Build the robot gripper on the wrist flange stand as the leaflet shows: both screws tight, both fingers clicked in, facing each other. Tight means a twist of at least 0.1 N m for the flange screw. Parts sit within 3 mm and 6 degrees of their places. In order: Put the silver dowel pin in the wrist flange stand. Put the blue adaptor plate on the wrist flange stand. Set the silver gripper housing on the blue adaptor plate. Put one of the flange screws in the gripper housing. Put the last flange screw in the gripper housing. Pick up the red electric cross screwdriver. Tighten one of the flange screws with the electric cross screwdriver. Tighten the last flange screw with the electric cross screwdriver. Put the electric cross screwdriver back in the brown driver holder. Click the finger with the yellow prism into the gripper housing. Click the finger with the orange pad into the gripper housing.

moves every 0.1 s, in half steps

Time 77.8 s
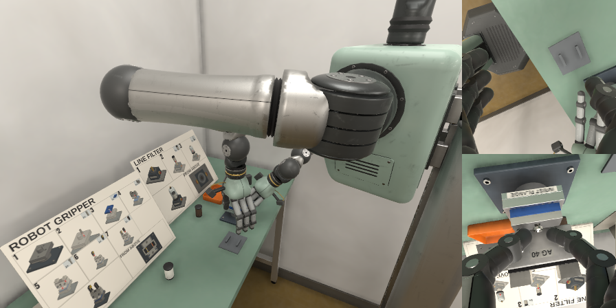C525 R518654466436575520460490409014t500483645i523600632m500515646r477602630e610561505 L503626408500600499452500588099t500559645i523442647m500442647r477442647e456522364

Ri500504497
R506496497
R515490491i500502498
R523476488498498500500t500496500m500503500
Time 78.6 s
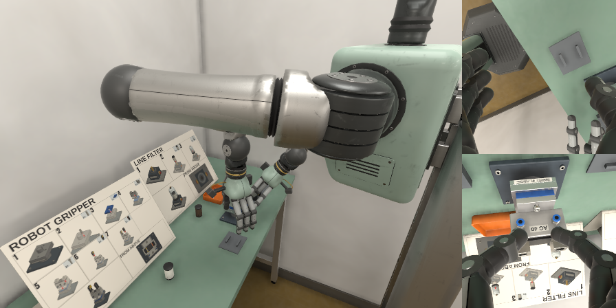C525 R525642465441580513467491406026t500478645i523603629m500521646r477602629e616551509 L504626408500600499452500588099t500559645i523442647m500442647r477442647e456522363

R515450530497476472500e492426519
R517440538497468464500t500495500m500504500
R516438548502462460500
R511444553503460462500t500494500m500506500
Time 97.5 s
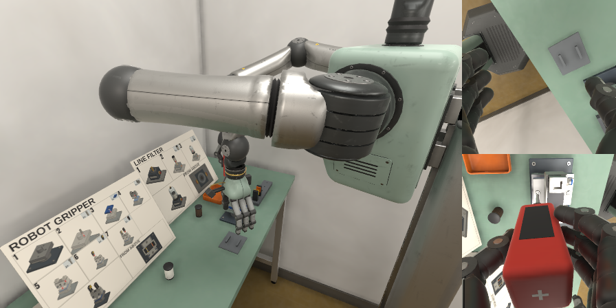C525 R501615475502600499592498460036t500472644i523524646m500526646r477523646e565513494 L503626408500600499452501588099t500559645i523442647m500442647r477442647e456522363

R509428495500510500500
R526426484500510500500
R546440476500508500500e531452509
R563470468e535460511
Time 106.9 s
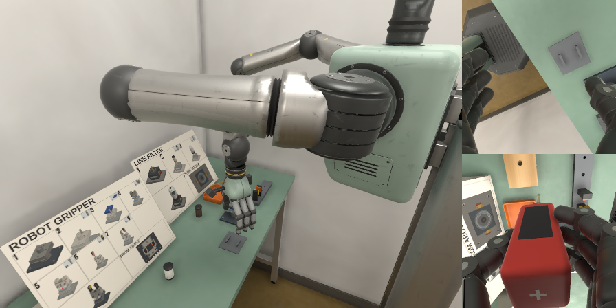C525 R512606528501600499588498453036t500472645i523523646m500526646r477523646e578507501 L503626408500600499452500588099t500559645i523442647m500442647r477442647e456522364

R496530590
R497536572502500500500
R498534540e452566477
R501526512e473552485
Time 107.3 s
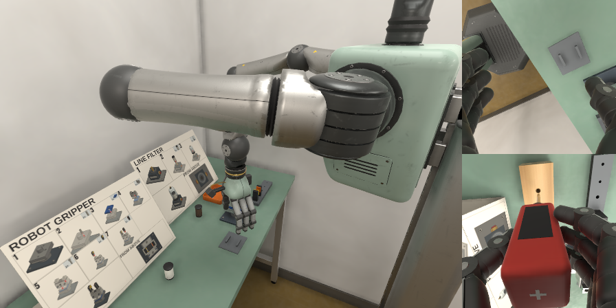C525 R510614542501600499588498453036t500472645i523523646m500526646r477523646e568518497 L503626408500600499452501588099t500559645i523442647m500442647r477442647e456522364

R504514498
hold
hold
hold
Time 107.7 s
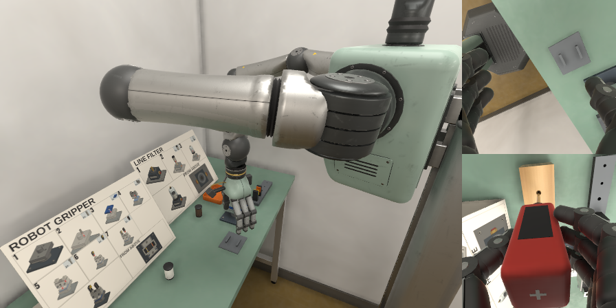C525 R510615542501600500588499453036t500472645i523523646m500526646r477523646e567521497 L503626408500600499452500588099t500559645i523442647m500442647r477442647e456522363

hold
hold
R505498494
R505498492
R505496492
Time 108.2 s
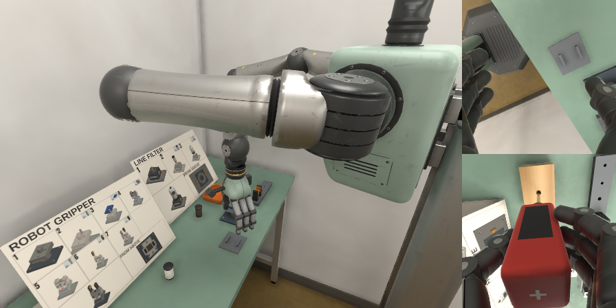C525 R510616541501600500588499453036t500472645i523523646m500526646r477523646e567521497 L503626408500600499452501588099t500559645i523442647m500442647r477442647e456522363

R505494494
hold
hold
R506504497500500502500
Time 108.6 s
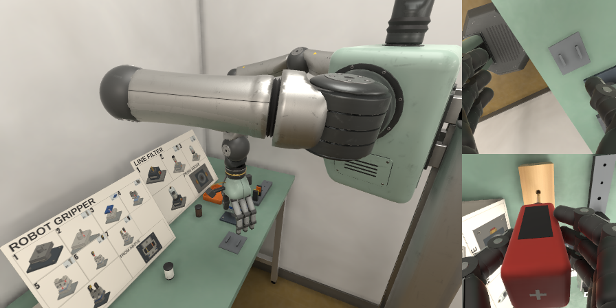C525 R510615541501600500588499453036t500472645i523523646m500526646r477523646e568521497 L503626408500600499452501588099t500559645i523442647m500442647r477442647e456522363

R510512497500502504500
R510520497
R506526497
R502536496
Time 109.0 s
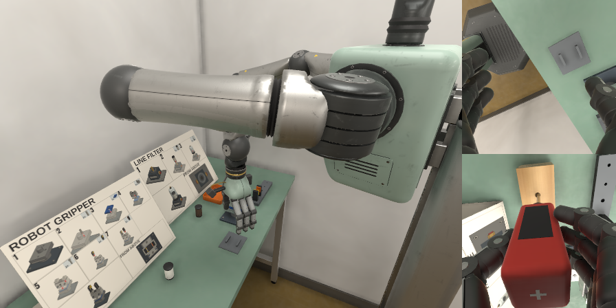C525 R511621542499600499588500452036t500472645i523523646m500526646r477523646e569523498 L503626408500600499452500588099t500559645i523442647m500442647r477442647e456522363

R502544496
R505558492t500524491m500487497
R507578493
R504570500
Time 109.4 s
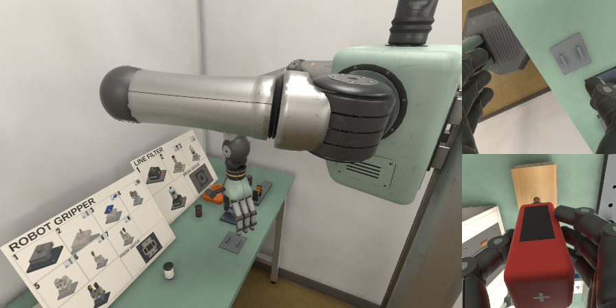C525 R511632541500600499588500453036t500472644i523524646m500526646r477523646e566531496 L503626407500600499452501588099t500559645i523442647m500442647r477442647e456522363

R504526502i500488496m500485496r500488496
R507504495
hold
hold
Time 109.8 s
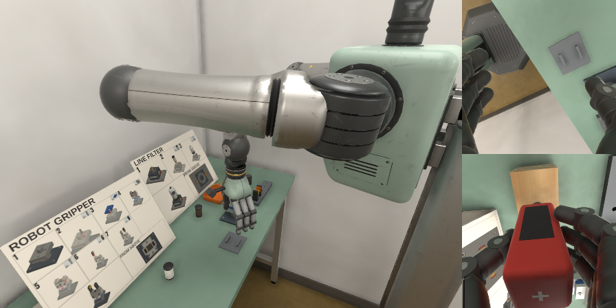C525 R511635541499600499588500453036t500472644i523524646m500526646r477523646e566533496 L504626408500600499452500588099t500559645i523442647m500442647r477442647e456522364

hold
R502498498t500518494i500491497m500489497r500491497
R504498496t500506498i500497499m500496499r500497499
Rt500499500i500501500m500501500r500501500
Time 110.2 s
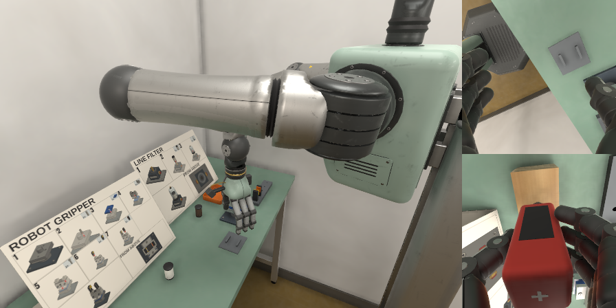C525 R511635541500600499588500452038t500471644i523524646m500527646r477524646e566534495 L503626408500600499452500588099t500559645i523442647m500442647r477442647e456522363

hold
Rt500499500i500501500m500501500r500501500
Ri500501500m500501500r500501500
Rt500498500i500503500m500503500r500503500
Rt500493500i500509500m500506500r500510500
Rt500492500i500510500m500506500r500512500
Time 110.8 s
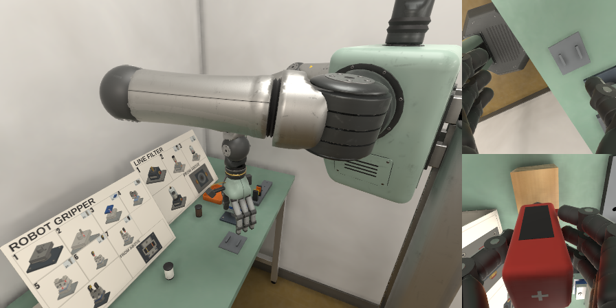C525 R511635541499600499588500452045t500468645i523529646m500531646r477528646e566534495 L503626408500600499452501588099t500559645i523442647m500442647r477442647e456522363

Rt500495500i500507500r500507500
Ri500502500
hold
R504496496t500499500i500501500m500502500r500501500
R504486496
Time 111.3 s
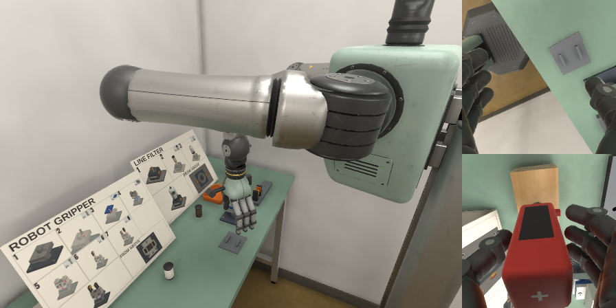C525 R511635541499600499588500452054t500463644i523535646m500535646r477535646e566534495 L503626408500600499452500588099t500559645i523442647m500442647r477442647e456522363

R504470496t500498500i500502500m500502500r500502500
R504446496t500495500i500505500m500505500r500505500
R507428495t500498500i500502500m500502500r500502500
R509414491t500496500i500504500m500504500r500504500
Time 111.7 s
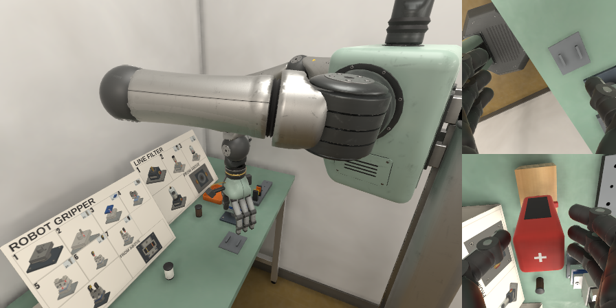C525 R511627541499600500588500452060t500461644i523538646m500538646r477538646e569526498 L503626408500600499452501588099t500559645i523442647m500442647r477442647e456522363

R518418482t500498500i500502500m500502500r500501500
R538448457t500495500i500505500m500505500r500505500
R556476435t500499500i500501500m500501500r500501500
R563492423t500496500i500504500m500504500r500504500
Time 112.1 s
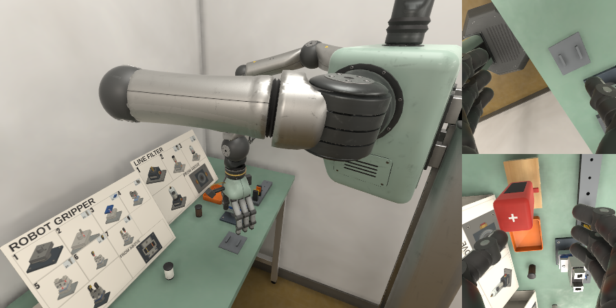C525 R517613535499600500588500452066t500458644i523541646m500541646r477541646e584515506 L503626408500600499452501588099t500559645i523442647m500442647r477442647e456522363

R564500416t500499500i500501500m500501500r500501500
R556522413t500495500i500504500m500504500r500504500
R542540414t500499500i500501500m500501500r500501500
R526560418498498496500t500496500i500504500m500504500r500504500
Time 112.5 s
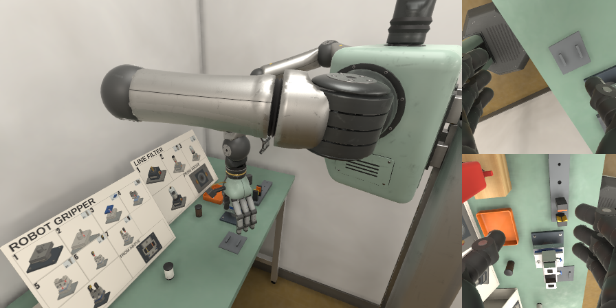C525 R531617515499600500588501452072t500455645i523544646m500544646r477544646e598516511 L504626408500600499452500588099t500559645i523442647m500442647r477442647e456522363

R513572425t500499500i500501500m500501500r500501500
R507580428498498496500t500496500i500504500m500504500r500504500
R506582436498498498500t500499500i500501500m500501500r500501500
R505582450498498498500t500496500i500503500m500503500r500504500
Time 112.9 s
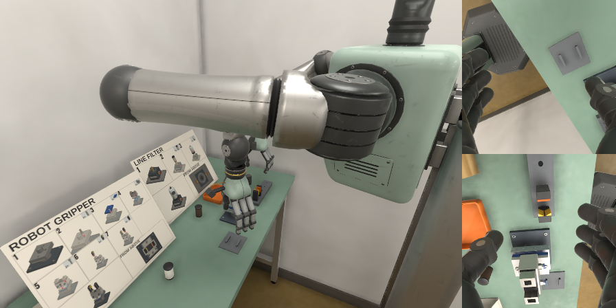C525 R533635500502600499589498454077t500452645i523547646m500547646r477547646e594526510 L503626408500600499452501588099t500559645i523442647m500442647r477442647e456522363

R507580469t500499500i500500501m500501500r500501500
R503560484t500496500i500504500m500504500r500503500
R503540494t500493500i500506500m500506500r500506500
R500518498t500490500i500509500m500509500r500509500
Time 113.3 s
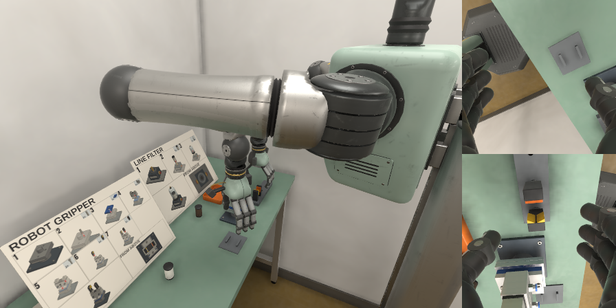C525 R533648496503600499589496454084t500449645i523550647m500551647r477550646e590534508 L503626408500600499452500588099t500559645i523442647m500442647r477442647e456522364

Rt500488500i500511500m500511500r500511500
Rt500489500i500511500m500511500r500511500
Rt500488500i500511500m500511500r500511500
Rt500489500i500509500m500509500r500511500
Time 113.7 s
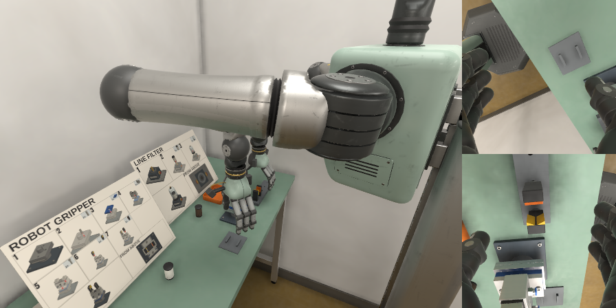C525 R533649496503600499589497454111t500436645i523564647m500564647r477564647e590535508 L503626408500600499452500588099t500559645i523442647m500442647r477442647e456522363

Rt500492501i500510500m500509500r500506501
R500498500m500506500r500506500
R500496502t500496500
Rt500496500m500501500
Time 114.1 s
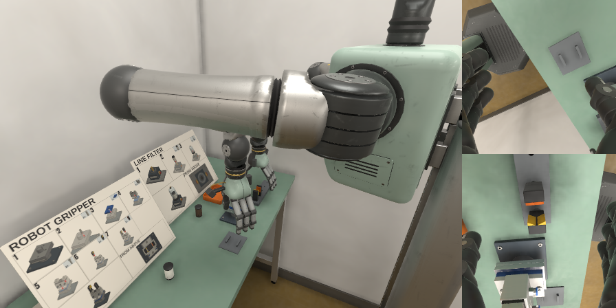C525 R533649497503600499589497454126t500427646i523574647m500574647r477573647e590535508 L503626408500600499452501588099t500559645i523442647m500442647r477442647e456522363

Rt500497499
hold
hold
Ri500501499r500501500
Ri500508496r500508497
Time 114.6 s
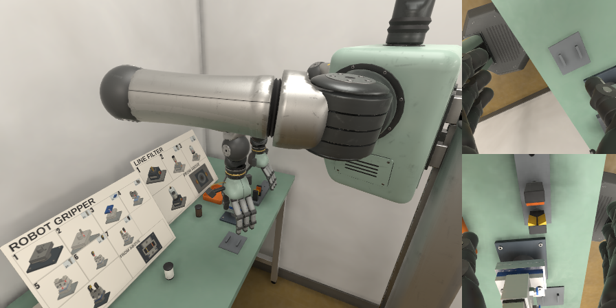C525 R533649497503600499589497454126t500425645i523575646m500574647r477575646e590534508 L503626408500600499452500588099t500559645i523442647m500442647r477442647e456522363

Ri500516492r500516492
Ri500517491r500519489
Ri500517489r500515491
Ri500513491r500513491
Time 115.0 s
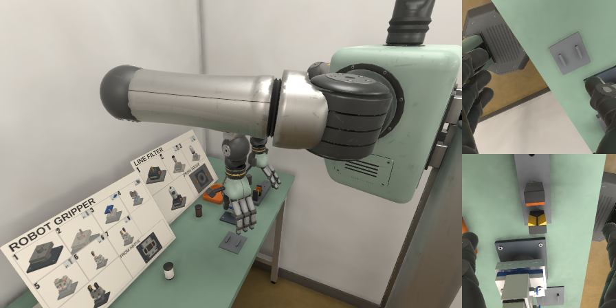C525 R533649497503600499589497454126t500425645i523595635m500574647r477595635e590534508 L503626408500600499452500588099t500559645i523442647m500442647r477442647e456522363

Ri500510492r500509493
hold
hold
R500500498t500502501m500498501
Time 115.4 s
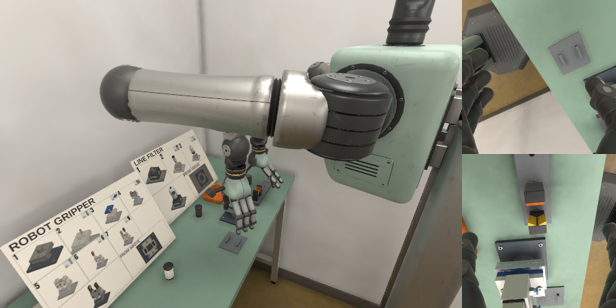C525 R533649497503600499589497454126t500425645i523602629m500574647r477602630e590534508 L503626408500600499452500588099t500559645i523442647m500442647r477442647e456522363

R500502496t500506502i500498502m500492503r500499501
R501506494t500504500i500501500m500497500r500500499
R499508492t500506500m500496499
R499510492t500503499m500495498
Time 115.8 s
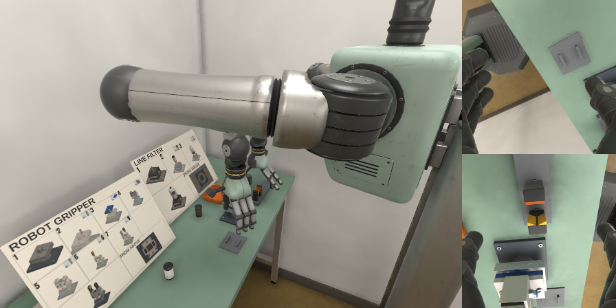C525 R533651496503600499589497454119t500431646i523602630m500568647r477599632e590535508 L503626408500600499452500588099t500559645i523442647m500442647r477442647e456522363

R499510492t500504499m500497499
R499512490t500506499m500496499
R499512490t500509500m500494500
R499510492t500510500m500491500
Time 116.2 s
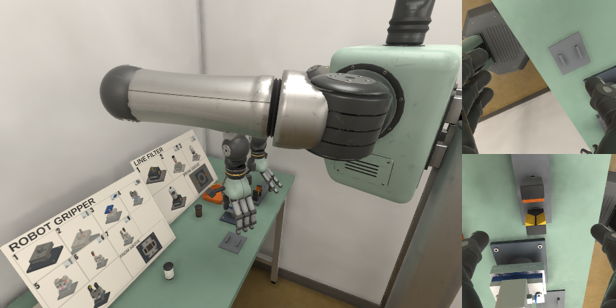C525 R532654494503600499589497454105t500438645i523602630m500561647r477598633e588537507 L503626408500600499452500588099t500559645i523442647m500442647r477442647e456522363

R499510494t500508500m500490500
R499512494t500507500m500490500
R501512494t500506500m500490500
R500512496t500506500m500489500
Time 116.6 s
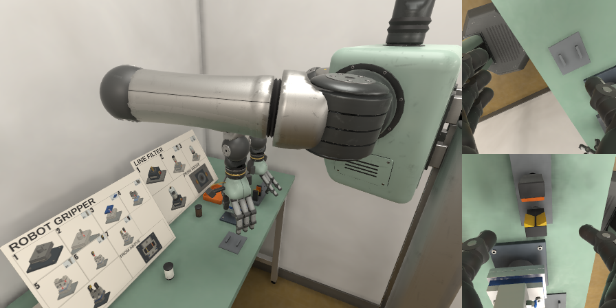C525 R532656493503600499589497454085t500446645i523602630m500548646r477598633e587539507 L503626408500600499452500588099t500559645i523442647m500442647r477442647e456522363

R500512498t500507500m500494500
R500512498t500508500m500495500
R502512498t500509500m500494500
R502514498t500509500m500491500
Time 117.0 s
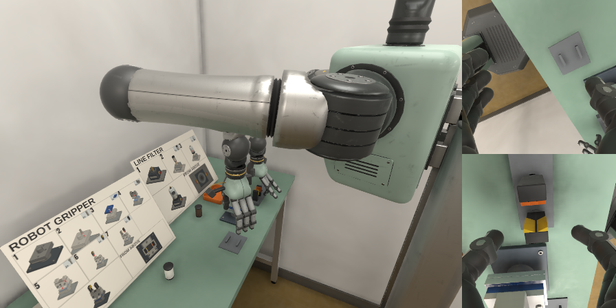C525 R532660493503600499589497454069t500454645i523602630m500540646r477598633e586541506 L503626408500600499452500588099t500559645i523442647m500442647r477442647e456522363

R502514498t500508500m500489500
R502510498t500508500m500489500
R502508498t500509500m500490500
R502508498t500510500m500495500
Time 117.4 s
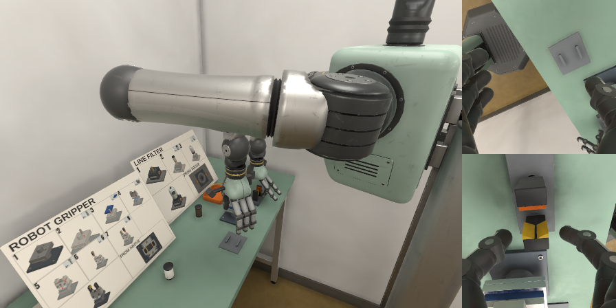C525 R532662493503600499589497455047t500464645i523602630m500528647r477598633e586543505 L503626408500600499452500588099t500559645i523442647m500442647r477442647e456522363

Rm500499500
R500500498t500504499i500500499m500493499r500504497
Ri500501499m500499500r500504496
Rt500504500m500496500r500504496
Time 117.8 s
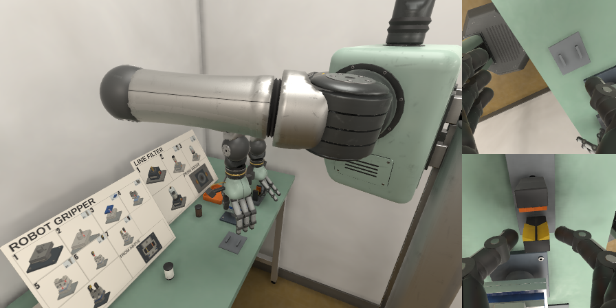C525 R531663493503600499589497455038t500469645i523600632m500524646r477601631e585544505 L503626408500600499452500588099t500559645i523442647m500442647r477442647e456522363

Rt500507500m500496500
Rt500510500
Rt500507500m500496500
Rt500505500m500496500
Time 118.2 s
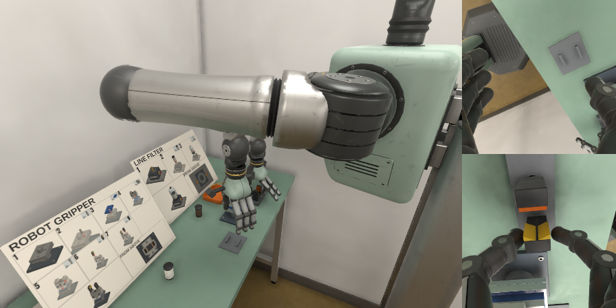C525 R531663493503600499589497454025t500477645i523601631m500520646r477603629e585544505 L503626408500600499452500588099t500559645i523442647m500442647r477442647e456522363

Rt500502500m500499500
Rt500504499i500501499m500494498r500499501
Rt500509497i500498502m500487495r500496504
Rt500513496i500495504m500481493r500494505
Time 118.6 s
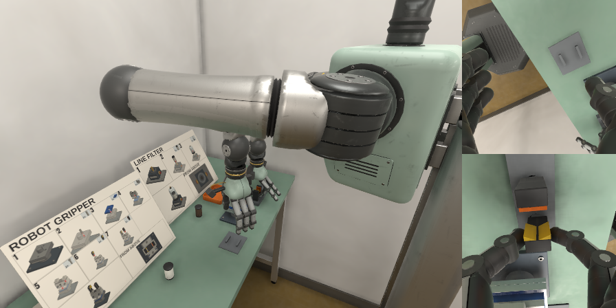C525 R531663493503600499589497454019t500480644i523599632m500517645r477601631e585544505 L503626408500600499452500588099t500559645i523442647m500442647r477442647e456522363

Rt500512496i500493506m500483494r500494505
Rt500512496i500493505r500494505
Ri500493505r500494505
Rt500511496i500494504m500485494r500493505
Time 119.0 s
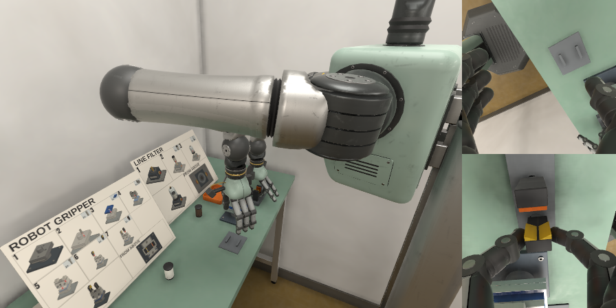C525 R531663493503600499589497454019t500480644i523592638m500517646r477595636e586544505 L503626408500600499452500588099t500559645i523442647m500442647r477442647e456522363

Rt500510497i500494504
Rt500509497i500495503m500486495r500496502
R502486498i500496502m500487495r500496503e494490499
R502472498r500494503e500478504
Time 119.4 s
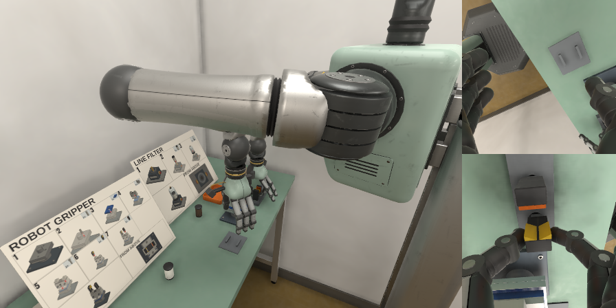C525 R531661493503600499589497454019t500480645i523585642m500517646r477588641e585543505 L503626408500600499452500588099t500559645i523442647m500442647r477442647e456522364

R502452498i500497501r500496502
R502432498i500496502r500499500
R500410500500498500500i500496502m500488496r500497501
R500400498i500496502r500496502
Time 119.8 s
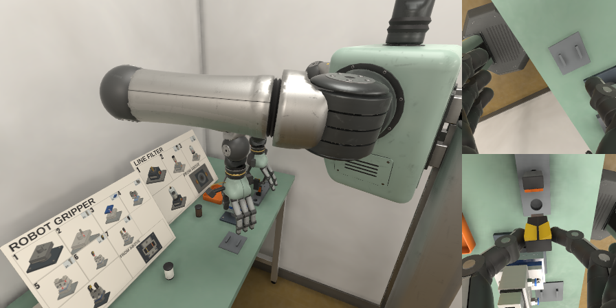C525 R531648493503600499589497455019t500480645i523581644m500517646r477584642e589534508 L503626408500600499452501588099t500559645i523442647m500442647r477442647e456522363

R487398491
R470404481t500508497i500498501r500496502
R447424461e451462481
R431448445i500499500e430472473
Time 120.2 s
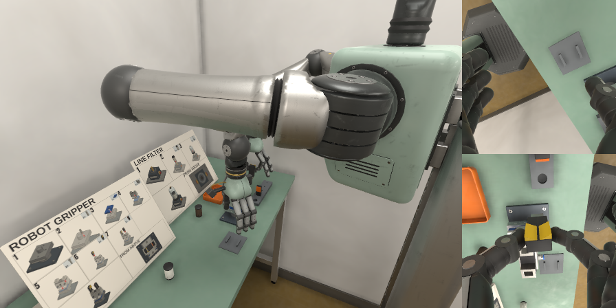C525 R523627487503600499589497455019t500480644i523578645m500517646r477579645e586523507 L504626408500600499452501588099t500559645i523442647m500442647r477442647e456522363

R428472427
R437488416498502500500
R448498415
R453500423500500500500
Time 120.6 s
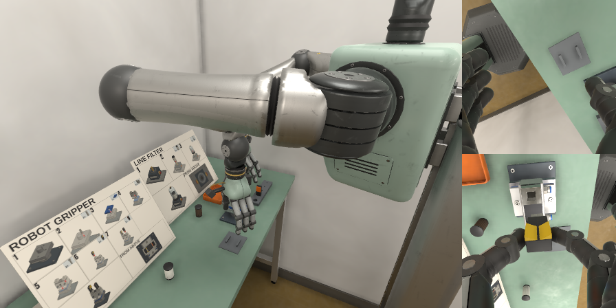C525 R509624470503600498589496454019t500480644i523578645m500517646r477578645e571523499 L503626407500600499452501588099t500559645i523442647m500442647r477442647e456522364

R471508447
R486514473
R497510490
hold
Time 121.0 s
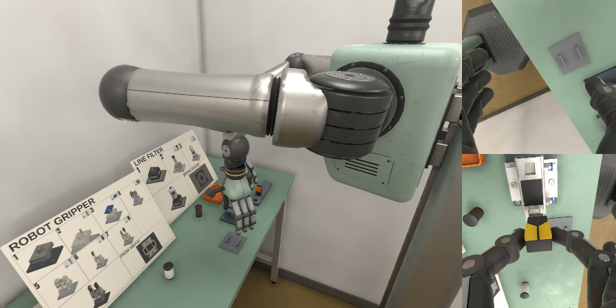C525 R506627465503600498589496455019t500480644i523578645m500517646r477578645e564525494 L503626407500600499452500588099t500559645i523442647m500442647r477442647e456522364

hold
hold
R502500498
R500504500
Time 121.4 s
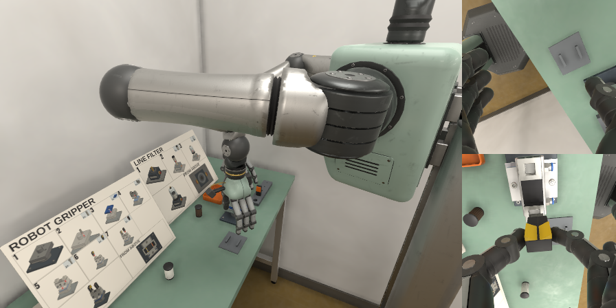C525 R506627465503600498589496455019t500480644i523578645m500517646r477578645e564525495 L503626408500600499452500588099t500559645i523442647m500442647r477442647e456522364

R498508500502500498500
R498508500
R498508500502500498500
R500510500
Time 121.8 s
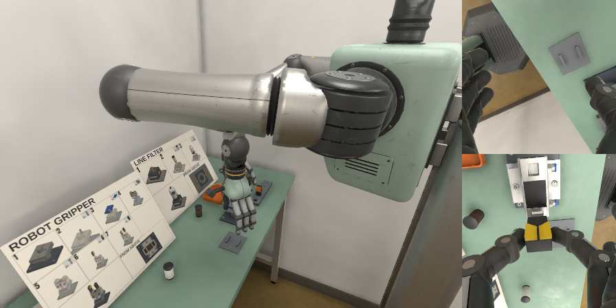C525 R505629465505600500589496455019t500480644i523578645m500517646r477578645e562526493 L503626407500600499452500588099t500559645i523442647m500442647r477442647e456522364

R502510498
R504510498
R504510498
R502510500
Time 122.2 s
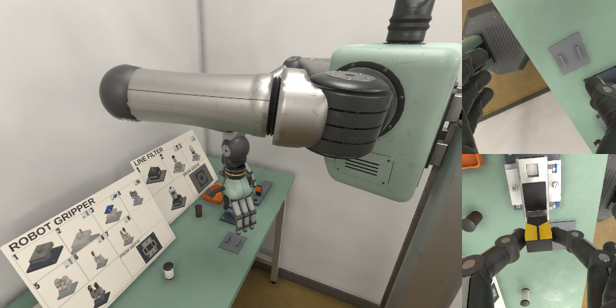C525 R505632465505600500589496455019t500480644i523578645m500517646r477578645e562528492 L503626408500600499452500588099t500559645i523442647m500442647r477442647e456522364

R502508500
R502508498
R502510498
R502512498
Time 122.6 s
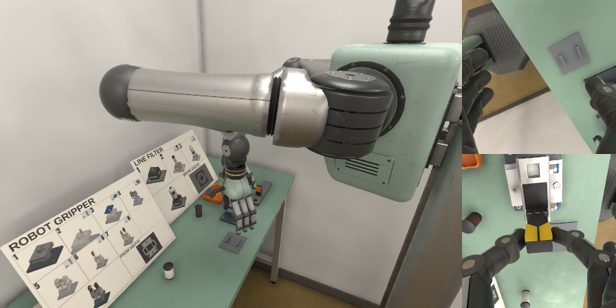C525 R505633465505600500589496455019t500481644i523578645m500517646r477578645e561529492 L503626407500600499452500588099t500559645i523442647m500442647r477442647e456522364

R504508498
R502498500t500508498m500485495
R502498500
Rt500509497
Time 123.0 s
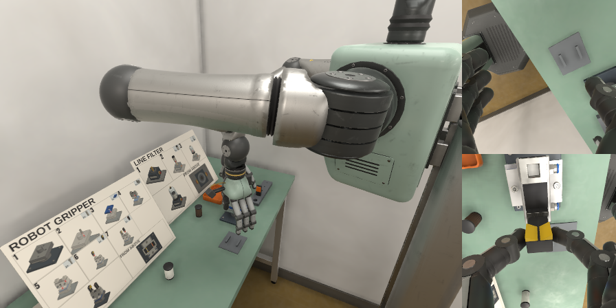C525 R505633465505600500589496455019t500481644i523578645m500517646r477578645e561529492 L503626408500600499452501588099t500559645i523442647m500442647r477442647e456522364

hold
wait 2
R504496498
R504494498
hold
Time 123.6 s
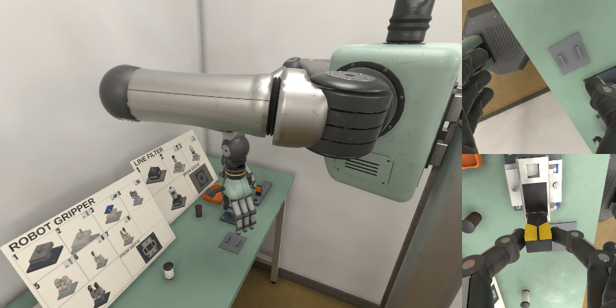C525 R505633465505600500589496455019t500480644i523578645m500517646r477578645e561529492 L503626408500600499452501588099t500559645i523442647m500442647r477442647e456522364

Rt500508497m500487495
hold
Rm500488495
Rt500506498m500491496
Rt500502499m500497499
Rt500499500m500501500
hold
Rt500499500m500501500
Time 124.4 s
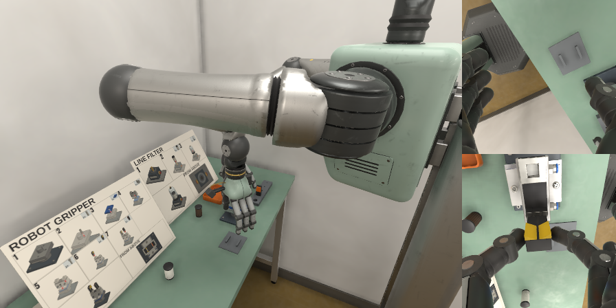C525 R505632465505600500589496455023t500478645i523578645m500519646r477578645e561529492 L503626407500600499452500588099t500559645i523442647m500442647r477442647e456522364

hold
Rt500497500m500503500
Rt500494500i500508496m500505500r500508496
Rt500495500i500516491m500505500r500514492
Rt500498500i500516490r500514492
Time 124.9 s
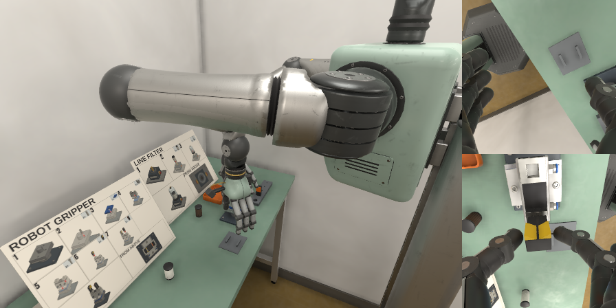C525 R505632465505600500589496455032t500473645i523589639m500523646r477588640e562529492 L503626408500600499452500588099t500559645i523442647m500442647r477442647e456522364

R502496500t500499500i500515490m500502500r500513491
R502484498t500499500m500502500r500511491
R504472500t500498500i500507495m500502500r500509493e500474500
R513456513t500497500i500503497m500503500
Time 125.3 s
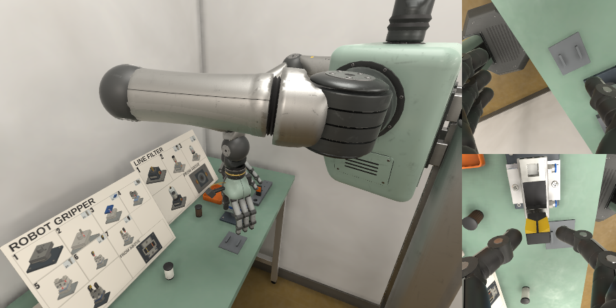C525 R505628466505600500589496455036t500472645i523602630m500526646r477601630e562526493 L503626408500600499452500588099t500559645i523442647m500442647r477442647e456522364

R525448528e526450520
R545468552i500502498e543454530
R559492574500500502500e564476542
R567506582498500502500e574496545
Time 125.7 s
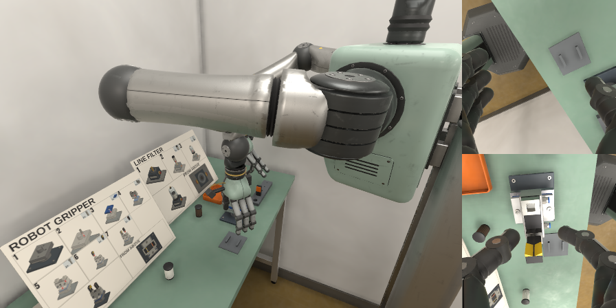C525 R515623478503600500589497455040t500470645i523600631m500528647r477602629e572517500 L503626407500600499452500588099t500559645i523442647m500442647r477442647e456522364

R569514585
R567528580
R562542572
R554558563
